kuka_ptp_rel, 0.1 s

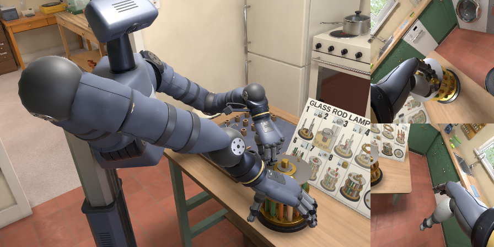R joints 7 136 -21 132 89 -22 47, 413 -373 341, 0 0 -100, 100 0 0, 96, tips 15 -12 123, 21 106 124, 4 106 125, -13 107 122, -28 104 102. L joints 42 24 -46 113 -122 83 172, 450 6 205, 0 0 -100, -33 95 0, 13, tips 15 -30 124, 24 -58 125, 6 -58 125, -10 -44 56, -22 -41 50. Torso joints 777. Base. Camera 287 -917 892, -8 87 -49, 99 3 -11

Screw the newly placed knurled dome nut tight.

R: PTP_REL {A1 -0.10, A2 0.02, A3 0.13, A4 0.03, A5 -0.14, A6 -0.02, A7 0.23}
L: PTP_REL {A1 -0.84, A2 -0.72, A3 1.04, A4 0.15, A5 -0.93, A6 0.75, A7 -0.02}
L: GRIP(0.0)
L: SET_thumb({thumb_x -0.8, thumb_y 2.6, thumb_z 1.3})
L: SET_middle({middle_x -0.2, middle_y -1.2, middle_z 0.6})
